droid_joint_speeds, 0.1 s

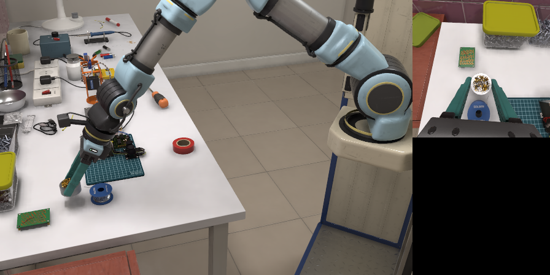R joints 73 50 17 95 138 -7 25, 525 -727 55, 35 -40 -85, -76 -65 0, 45. Torso joints 605. Camera 1126 -53 685, -76 -40 -51, -47 89 0

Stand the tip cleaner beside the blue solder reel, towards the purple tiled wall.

[-0.17, 0.13, -0.19, -0.04, -0.03, 0.15, 0.11, 0.56, -0.001]
